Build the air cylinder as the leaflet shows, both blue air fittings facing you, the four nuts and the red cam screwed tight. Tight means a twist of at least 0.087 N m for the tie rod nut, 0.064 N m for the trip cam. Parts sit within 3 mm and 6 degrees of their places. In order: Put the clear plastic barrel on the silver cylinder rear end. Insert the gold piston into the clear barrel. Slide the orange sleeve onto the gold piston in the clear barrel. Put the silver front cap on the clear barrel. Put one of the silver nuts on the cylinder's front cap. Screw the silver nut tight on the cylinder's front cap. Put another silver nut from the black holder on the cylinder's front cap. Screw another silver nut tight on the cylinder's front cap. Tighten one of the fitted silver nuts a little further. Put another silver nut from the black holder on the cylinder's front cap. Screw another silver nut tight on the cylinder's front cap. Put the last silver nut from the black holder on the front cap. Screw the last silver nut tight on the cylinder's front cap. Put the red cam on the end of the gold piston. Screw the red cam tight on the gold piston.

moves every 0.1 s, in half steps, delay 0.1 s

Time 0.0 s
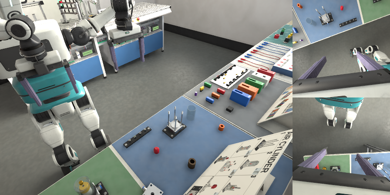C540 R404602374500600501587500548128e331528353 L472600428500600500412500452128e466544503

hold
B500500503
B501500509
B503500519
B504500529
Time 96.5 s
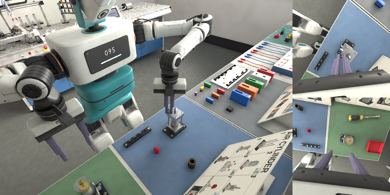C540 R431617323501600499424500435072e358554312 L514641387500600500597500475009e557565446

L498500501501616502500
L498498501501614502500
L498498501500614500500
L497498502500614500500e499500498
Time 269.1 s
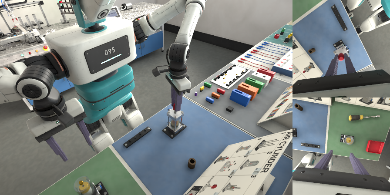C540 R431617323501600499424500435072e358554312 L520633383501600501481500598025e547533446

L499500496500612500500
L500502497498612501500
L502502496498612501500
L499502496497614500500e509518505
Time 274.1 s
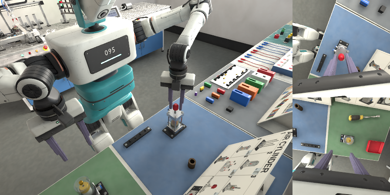C540 R431617323501600499424500435072e358554312 L521634386500600499598500480033e553545449

L500500500500390500500
L500498500500390500500
L500500500500390500500e491480495
L502500499500390500500
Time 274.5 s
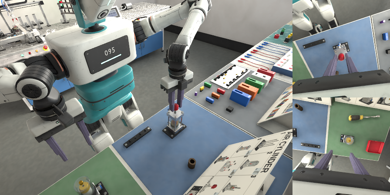C540 R431617323501600499424500435072e358554312 L519634386501600500580500560033e552542448

L502500499500390500500
L500500500500390500500e487476493
L500500500500390500500
L499500498500390500500
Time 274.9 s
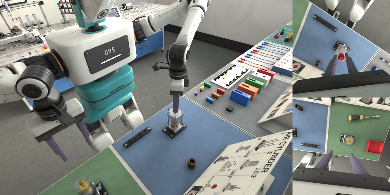C540 R431617323501600499424500435072e358554312 L519634384501600500508500600033e549537447

L500502500500394500500
L500500500500412500500
L498500501500434500500
L498500501500458500500e488486494
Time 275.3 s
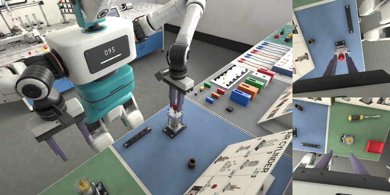C540 R431617323501600499424500435072e358554312 L520634383500600500436500577033e546533446

L498502501500476500500
L499502498500488500500
L500500500
hold
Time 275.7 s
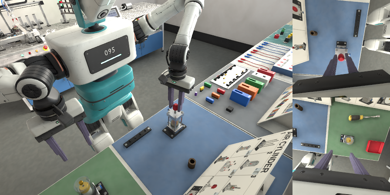C540 R431617323501600499424500435072e358554312 L520634382500600500421500561033e545530445

hold
L500500500500502500467
hold
hold
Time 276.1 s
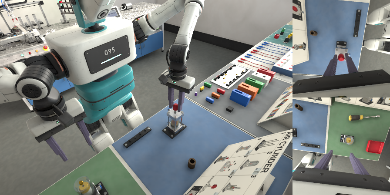C540 R431617323501600499424500435072e358554312 L520634382500600501421500561033e545530445

hold
hold
hold
L500500500500508500500
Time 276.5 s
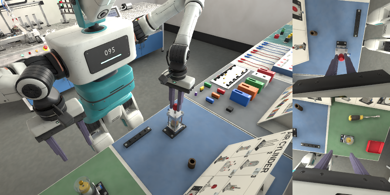C540 R431617323501600499424500435072e358554312 L520634382500600501421500561025e545530445

L500504500500548500500
L500506500500592500500
L500506500500612500500
L500506500500616500500
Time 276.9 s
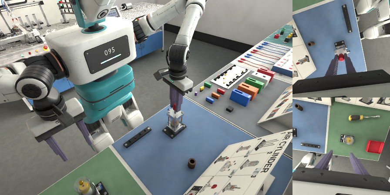C540 R431617323501600499424500435072e358554312 L519634383501600500457500590025e547533445

L502506499500618500500e514522504
L502506499500618500500
L502506499500616500500
L502504499498616501500
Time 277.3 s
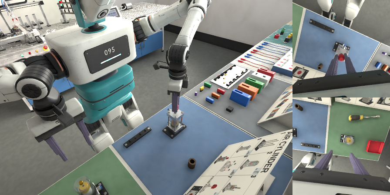C540 R431617323501600499424500435072e358554312 L519634385501600500543499590025e550538447

L500504500498618501500e511522507
L500504500500618500500
L499504498500616500500
L499504498498616501500e508516507
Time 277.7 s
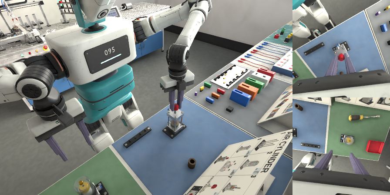C540 R431617323501600499424500435072e358554312 L520634386501600500597499524025e552543448

L499504498498618501500
L499504498500618500500
L498504497500616500500
L498504497501616502500e506518498
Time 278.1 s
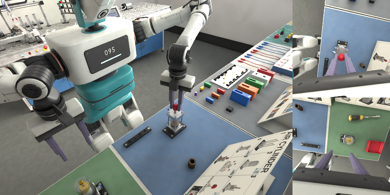C540 R431617323501600499424500435072e358554312 L522634386500600499580499440025e554547449

L496506498501618502500
L497506500498618501500e504514502
L497506500500616503500
L497506500501616502500
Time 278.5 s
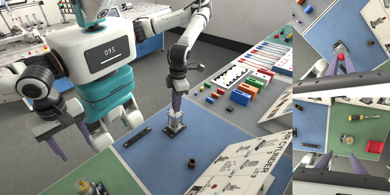C540 R431617323501600499424500435072e358554312 L523634385500600500504500400025e555550450

L497506500500618500500e503512498
L497504500500618500500
L497504500501616502500
L498504501501616502500e502514496
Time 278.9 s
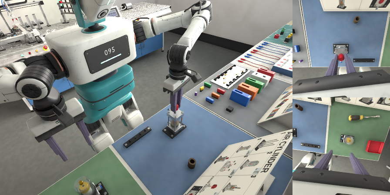C540 R431617323501600499424500435072e358554312 L523634383500600500425500434025e556553449

L498504501500618500500
L498504501500610500500
L498504501501568502500e500504497
L498504501501524502500
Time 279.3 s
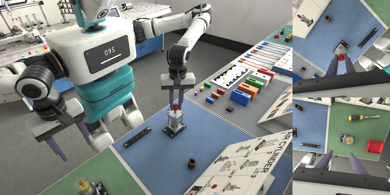C540 R431617323501600499424500435072e358554312 L521634382500600501400500509025e556556449

hold
hold
L498504501500500500514
L498504501500500500508
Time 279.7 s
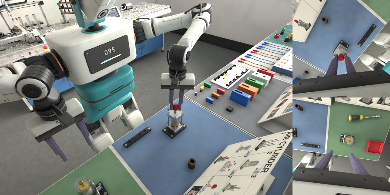C540 R431617323501600499424500435072e358554312 L521634382500600501401500513025e556555449

hold
hold
hold
hold
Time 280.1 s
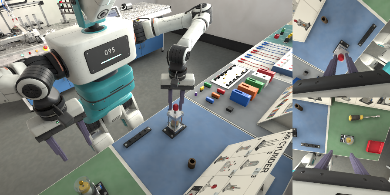C540 R431617323501600499424500435072e358554312 L521635382500600501401500513033e556555449

L499500498500492500500
L499500498500454500500
L500500500500412500500
L500500500500394500500e498486504
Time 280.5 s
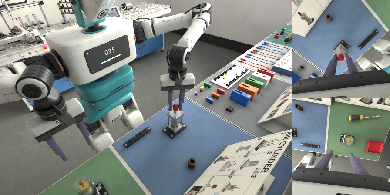C540 R431617323501600499424500435072e358554312 L521635382500600501401500489033e556555449

L502500499500390500500
L500500500500390500500
L499500498498390501500
L500500500500390500500e498486504
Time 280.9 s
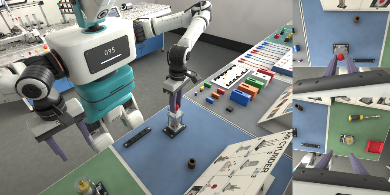C540 R431617323501600499424500435072e358554312 L523635383500600500442500419033e556553449

L500500500500390500500
L499498498500390500500
L500500500500390500500e496484501
L503500500500390500500
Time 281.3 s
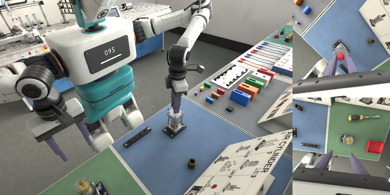C540 R431617323501600499424500435072e358554312 L522635385499600500522500402033e555551449

L501500502500390500500
L500498500498390501500e494486499
L500500500500390500500
L500500500500390500500
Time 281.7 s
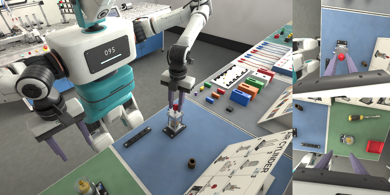C540 R431617323501600499424500435072e358554312 L521635386500600499587500451033e554547449

L500500500500390500500e492482496
L500500500500390500500
L500498500499390498500
L500498500500390500500e491480495
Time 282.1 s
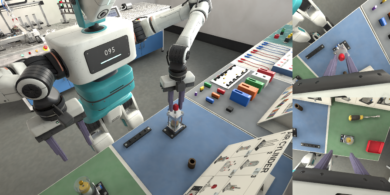C540 R431617323501600499424500435072e358554312 L520635386500600499597500522033e553544448

L500498500500390500500
L500500500500390500500
L500500500500390500500e488478494
L502500499500390500500
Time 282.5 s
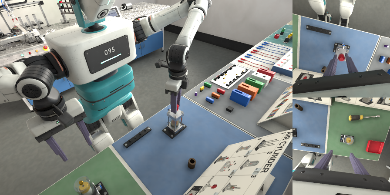C540 R431617323501600499424500435072e358554312 L519635384501600500539500592033e551540447

L500498500500390500500
L500500500500390500500
L498500501500394500500e483474491
L500500500500412500500
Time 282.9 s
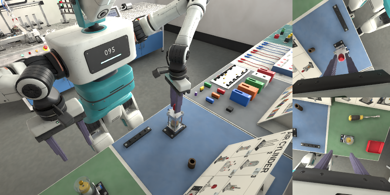C540 R431617323501600499424500435072e358554312 L519635383501600500457500590033e548535446

L500498500500434500500
L503498500500458500500
L500500500501476502500
L499502498500488500500
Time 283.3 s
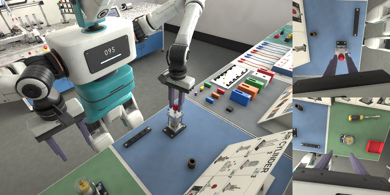C540 R431617323501600499424500435072e358554312 L520634382500600500423500563033e545531445

hold
hold
hold
L501498502500502500467
hold
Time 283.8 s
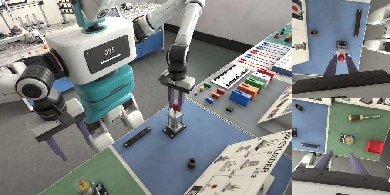C540 R431617323501600499424500435072e358554312 L520635382501600500421500561033e545531445

L500500500
hold
hold
hold
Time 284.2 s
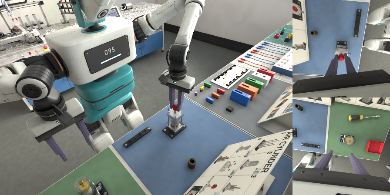C540 R431617323501600499424500435072e358554312 L520634382501600500421500561025e545531445

L500502500500526500500
L500504500500572500500
L500504500501604502500
L500504500500616500500
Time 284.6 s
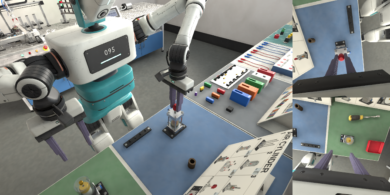C540 R431617323501600499424500435072e358554312 L520634383501600500448500585025e546533445

L500506500500616500500e512522506
L502506499500616500500
L502506499500616500500
L502506499500616500500
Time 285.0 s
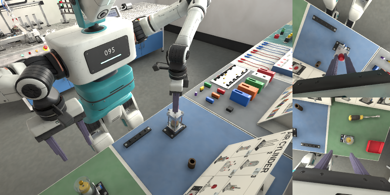C540 R431617323501600499424500435072e358554312 L519634384501600500532500595025e550538447

L502506499500618500500e511520504
L500506497500618500500
L500506497500616500500
L500506497498616501500e508518504
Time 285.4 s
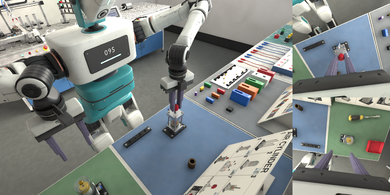C540 R431617323501600499424500435072e358554312 L520634386501600500590499544025e552543448

L500506497498616501500
L500506497500616500500
L500506497500618500500
L500506497498618501500e505514503
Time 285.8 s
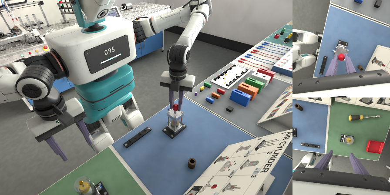C540 R431617324501600499424500435072e358554312 L522634386500600500586500449025e554547449

L499504498498616501500
L500504500500616500500
L500504500500618500500
L500504500498616501500e503514500
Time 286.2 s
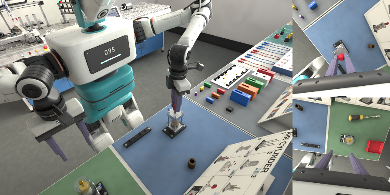C540 R431617323501600499424500435072e358554312 L523634385499600500515500401025e555550449

L500504500500616500500
L500506500500616500500
L500506500500618500500e503512498
L500506500500618500500
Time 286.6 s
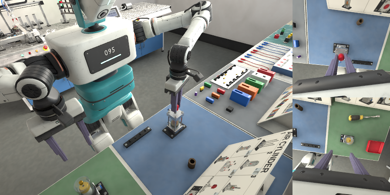C540 R431617323501600499424500435072e358554312 L523635383499600501433500426025e556553449

L497506500500616500500
L497506500500616500500e503508500
L497506500500590500500
L497506500500544500500
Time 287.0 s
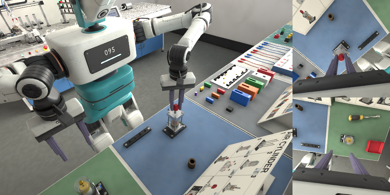C540 R431617323501600499424500435072e358554312 L522635382500600501400500502025e556555449

hold
L500506500
hold
L500500500500500500500
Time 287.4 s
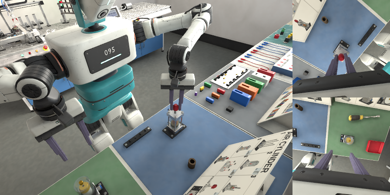C540 R431617323501600499424500435072e358554312 L521635382500600501401500513025e556555449

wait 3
L500500500500500500514
L500500500500500500508
hold
hold
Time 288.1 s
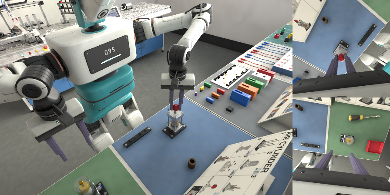C540 R431617323501600499424500435072e358554312 L521635382500600501401500513025e556555449

hold
hold
L499502498500482500500
L499504498498438501500
L500504500498404501500
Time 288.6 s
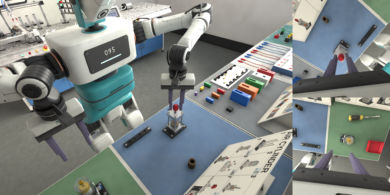C540 R431617323501600499424500435072e358554312 L521635382500600501400500508033e556555449

L498502501500392500500e497488500
L498500501501390502500
L500500500500390500500
L500500497500388500500e496486498
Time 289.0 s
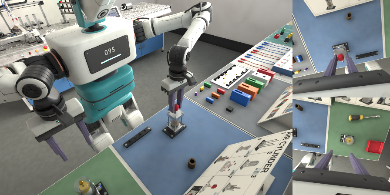C540 R431617323501600499424500435072e358554312 L522635383499600501424500435033e556554449

L499500498500390500500
L500500500500390500500
L501500502498390501500e496490501
L501500502498388501500
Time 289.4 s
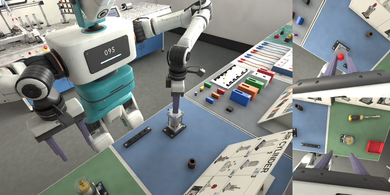C540 R431617323501600499424500435072e358554312 L523635384500600500487500401033e555551449

L501500502500388500500
L500500500500390500500e494482499
L500500500500390500500
L500498500500390500500
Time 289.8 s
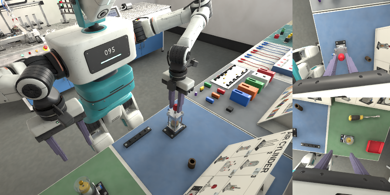C540 R431617323501600499424500435072e358554312 L522635386500600499573500432033e554548449

L500500500500390500500e493484495
L499500498500390500500
L499500498500390500500
L500500500500396500500e492482496
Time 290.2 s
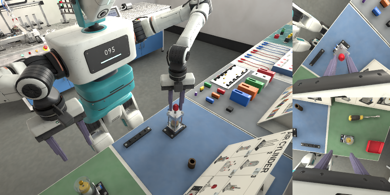C540 R431617323501600499424500435072e358554312 L520635386500600499600500499033e553545448

L501498502500416500500
L500498500500440500500
L500498500500464500500
L500500500500480500500
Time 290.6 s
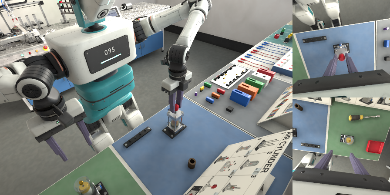C540 R431617323501600499424500435072e358554312 L519635385500600500574500567033e552542448

L500500500
hold
hold
L500500500500500500467
hold
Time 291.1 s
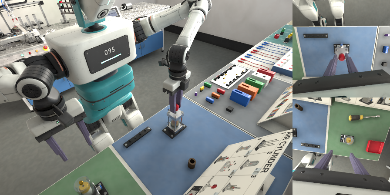C540 R431617323501600499424500435072e358554312 L519635385500600500567500574033e552542448

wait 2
L500500500
L500502500
L500506500
L500512500
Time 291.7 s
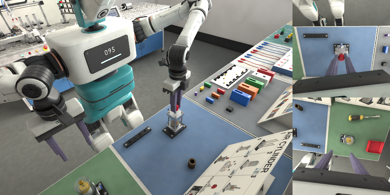C540 R431617323501600499424500435072e358554312 L519635385501600500567500574025e552542448

L500516500
L500518500
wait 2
L500518500500516500500
L500518500500550500500
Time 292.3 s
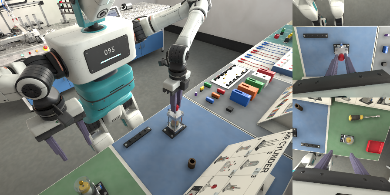C540 R431617324501600499424500435072e358554312 L519635385501600499567500574025e552542448

L500518500500580500500
L500518500501590502500
L499518498501592502500
L499518498501592502500
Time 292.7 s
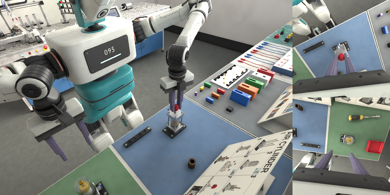C540 R431617324501600499424500435072e358554312 L520635386501600499595499532025e553545448

L499518498501592502500
L499518498500592500500
L499518498500592500500
L499518498501592502500
